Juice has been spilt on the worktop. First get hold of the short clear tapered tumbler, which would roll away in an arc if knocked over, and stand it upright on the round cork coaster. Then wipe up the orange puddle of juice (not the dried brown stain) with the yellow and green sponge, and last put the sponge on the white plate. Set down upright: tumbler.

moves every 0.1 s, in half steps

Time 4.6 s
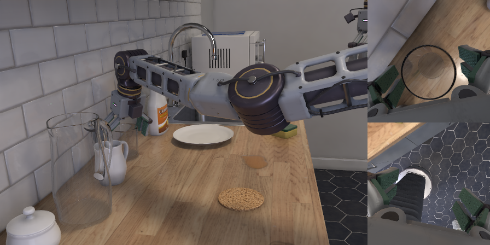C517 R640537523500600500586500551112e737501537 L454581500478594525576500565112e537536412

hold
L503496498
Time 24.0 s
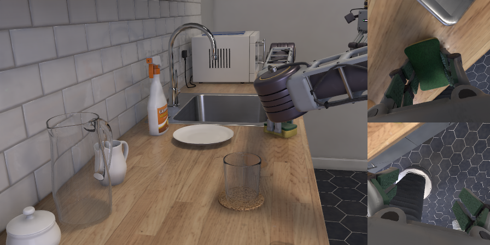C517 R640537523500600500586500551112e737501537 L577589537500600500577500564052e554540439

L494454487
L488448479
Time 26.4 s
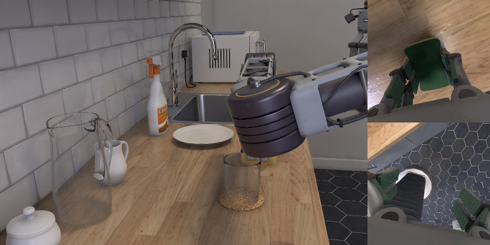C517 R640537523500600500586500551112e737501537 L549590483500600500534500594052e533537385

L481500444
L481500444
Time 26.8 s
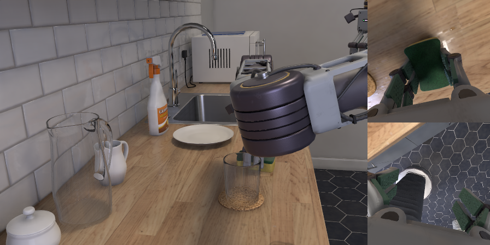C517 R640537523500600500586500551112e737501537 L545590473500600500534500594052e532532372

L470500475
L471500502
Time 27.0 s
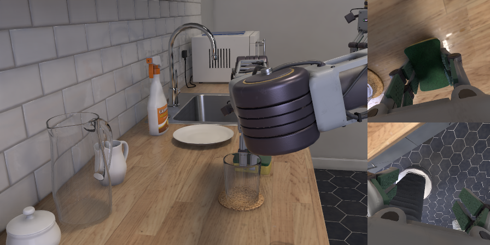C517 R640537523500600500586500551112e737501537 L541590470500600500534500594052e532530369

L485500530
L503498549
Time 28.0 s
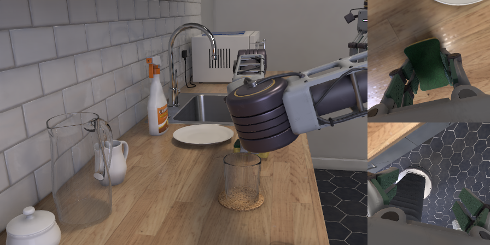C517 R640537523500600500586500551112e737501537 L546587495500600499534501594052e534538395

L487446526
L472446532
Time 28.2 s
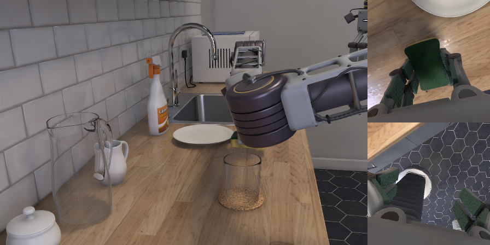C517 R640537523500600500586500551112e737501537 L544581498500600499534500594052e534537397

L456460551501500502500
L443478563
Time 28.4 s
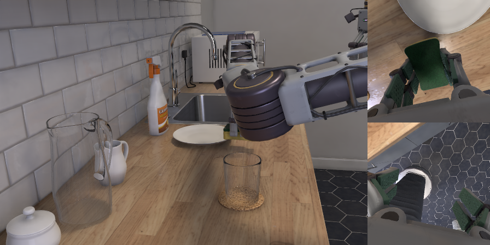C517 R640537523500600500586500551112e737501537 L538578504500600499534500594052e534536403

L446488561
L456490551
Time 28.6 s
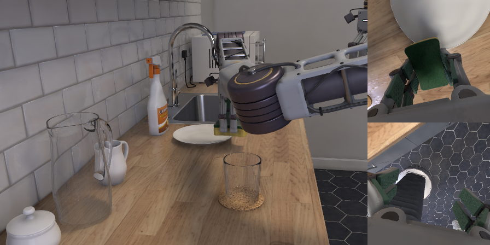C517 R640537523500600500586500551112e737501537 L532577511501600499534501594052e536535410

L472490535
L483492521
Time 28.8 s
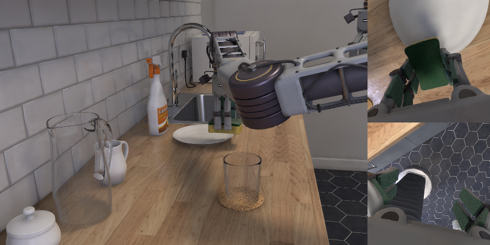C517 R640537523500600500586500551112e737501537 L529577514500600499534501594052e537534414

L493494508
L500496500e501492507
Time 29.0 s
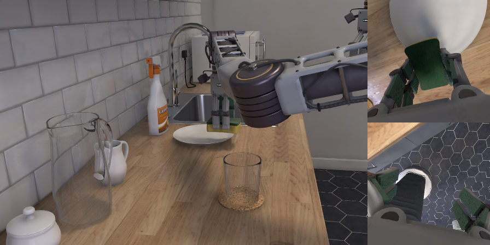C517 R640537523500600500586500551112e737501537 L529576515500600499534501594052e538534415

hold
hold
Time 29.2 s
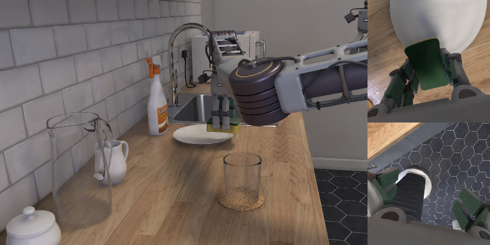C517 R640537523500600500586500551112e737501537 L528576515500600500534500594052e537533415

hold
hold
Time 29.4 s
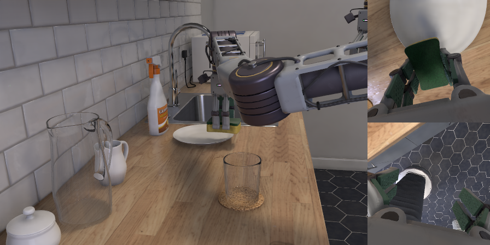C517 R640537523500600500586500551112e737501537 L528577515500600500534500594052e537533415

L503496500
hold
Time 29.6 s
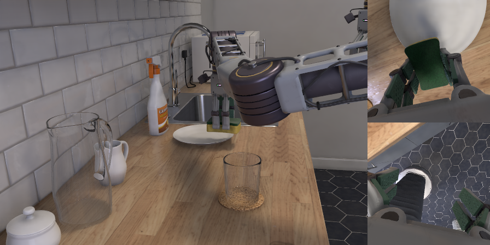C517 R640537523500600500586500551112e737501537 L529577515500600500534500594052e537533415

hold
hold
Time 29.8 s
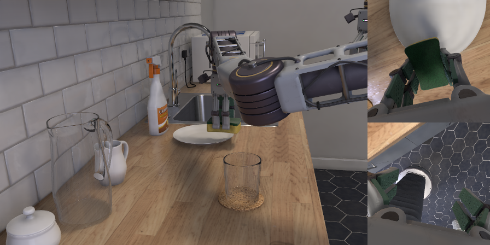C517 R640537523500600500586500551112e737501537 L529576515500600500534500594052e537533415

L495498507
L485498520
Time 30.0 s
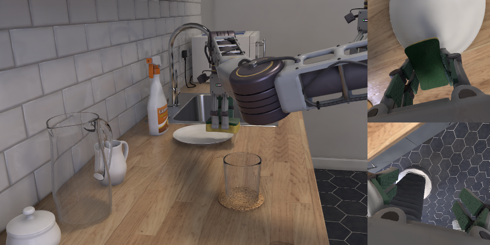C517 R640537523500600500586500551112e737501537 L527577516500600500534500594052e538533416

L469500538
L455502549
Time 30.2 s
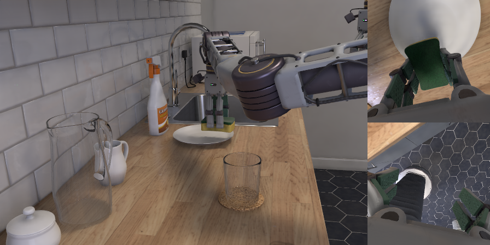C517 R640537523500600500586500551112e737501537 L523577521500600499534500594052e539532421

L454508552
L459514548
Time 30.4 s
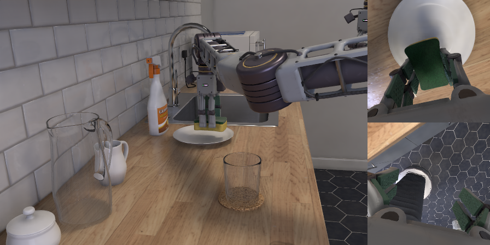C517 R640537523500600500586500551112e737501537 L519578526501600499534501594052e543530428

L467524536
L477534523
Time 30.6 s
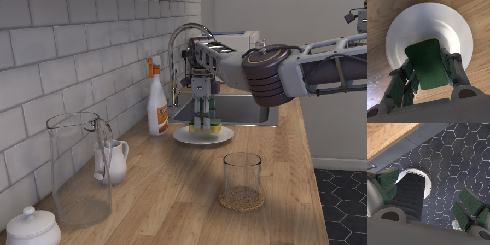C517 R640537523500600500586500551112e737501538 L515581530501600499534501594052e547529435

L489536512
L497526502
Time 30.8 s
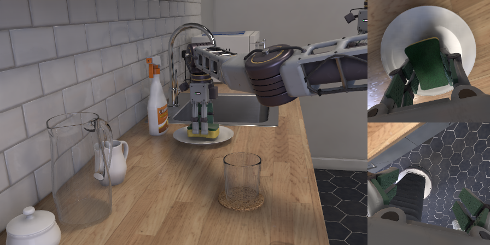C517 R640537523500600500586500551112e737501537 L513586532500600499534501594052e549530437

L500514497
hold
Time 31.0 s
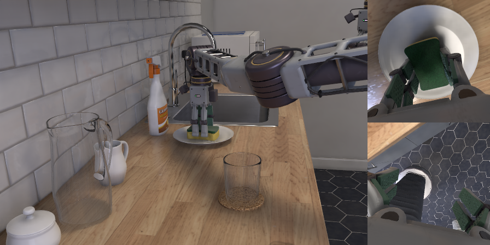C517 R640537523500600500586500551112e737501537 L513588532500600500534500594052e549530437

hold
L502498499500500500540
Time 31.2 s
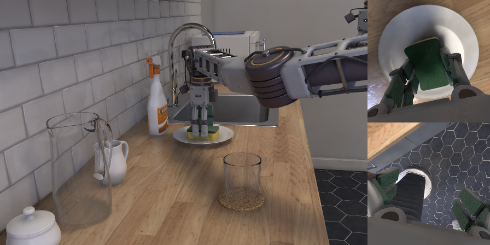C517 R640537523500600500586500551112e737501537 L513588532500600500534500594052e549530437

L502498499500500500540
L503498498500500500540
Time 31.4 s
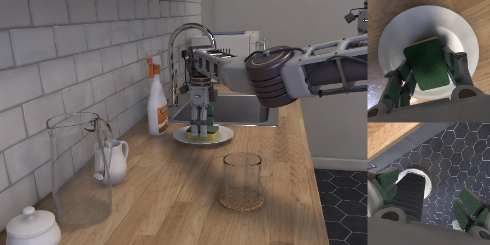C517 R640537523500600500586500551112e737501537 L513588533500600499534500594071e549530438

L503496498500500500540
L503494498500500500532
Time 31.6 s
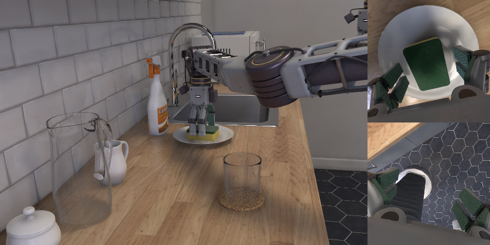C517 R640537523500600500586500551112e737501537 L513588533500600499534501594107e549530438

hold
hold
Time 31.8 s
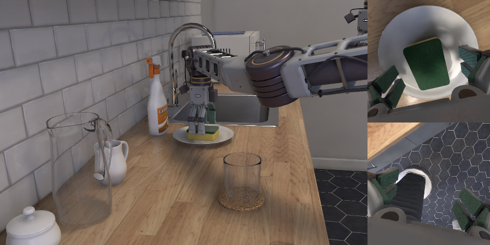C517 R640537523500600500586500551112e737501537 L513588533500600499534501594112e549530438

hold
hold
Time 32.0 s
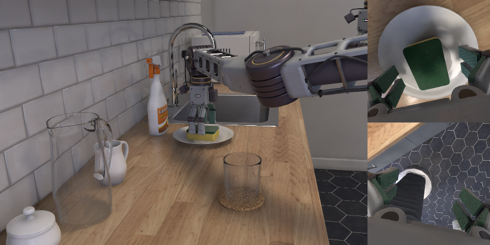C517 R640537523500600500586500551112e737501537 L513588533500600499534501594112e549530438

L505484496
L505468496
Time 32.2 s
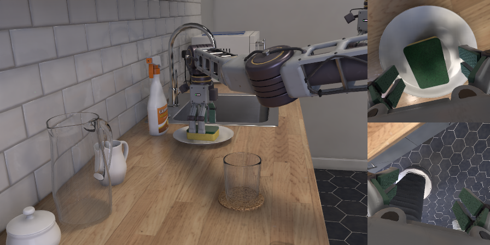C517 R640537523500600500586500551112e737501537 L513586533500600499535501594112e549530438

L506444495
L512426493
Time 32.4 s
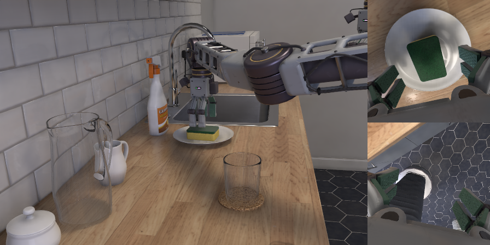C517 R640537523500600500586500551112e737501537 L514579532500600499534501594112e548528437

L528416490e489470493
L544420488
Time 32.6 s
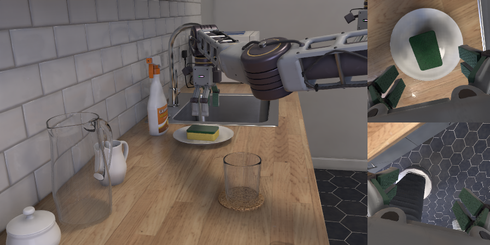C517 R640537523500600500586500551112e737501537 L518570531500600500534500594112e546526435

L560428483500500500500
L570438482
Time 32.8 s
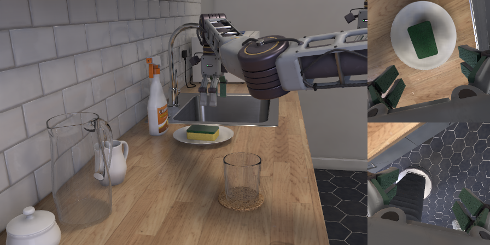C517 R640537523500600500586500551112e737501537 L524563529499600500534500594112e544524432

L565450482
L553460486
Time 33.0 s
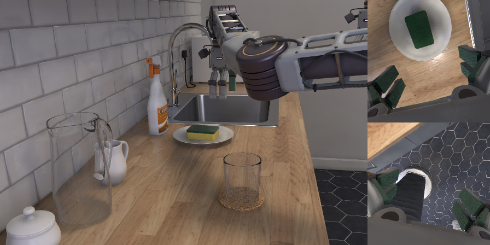C517 R640537523500600500586500551112e737501537 L531558528499600500534500594112e543524430

L537472491
L523484494
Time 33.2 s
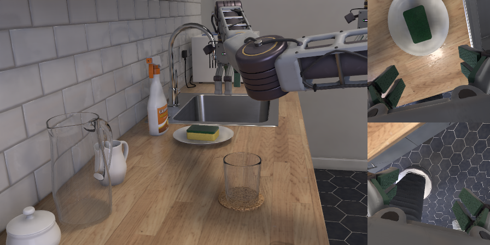C517 R640537523500600500586500551112e737501537 L534556527499600500534500594112e542524430

L512492496
hold
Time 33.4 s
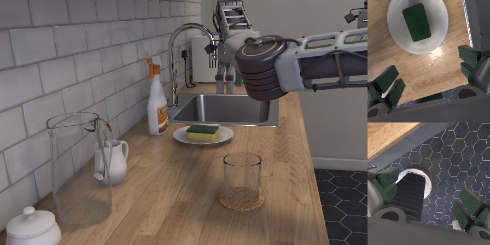C517 R640537523500600500586500551112e737501537 L535555527500600500534500594112e542524429

hold
hold
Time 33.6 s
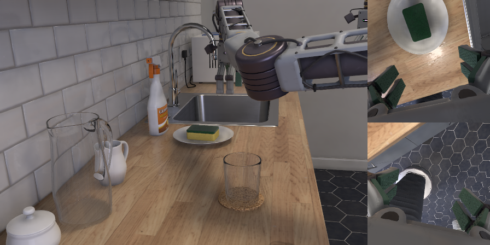C517 R640537523500600500586500551112e737501537 L535555527500600500534500594112e542524430

hold
hold
